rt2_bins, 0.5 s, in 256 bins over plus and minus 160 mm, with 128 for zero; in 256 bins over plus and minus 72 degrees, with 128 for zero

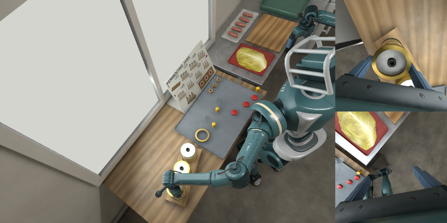R 379 -335 285, 0 0 -100, -17 -99 0, 110. L 57 743 161, 0 0 -100, 100 -8 0, 91. Base. Camera -214 710 1400, 49 -11 -87, -49 -86 -16

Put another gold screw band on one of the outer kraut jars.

0 128 128 128 128 128 128 0 128 128 122 128 128 128 65 128 128 128
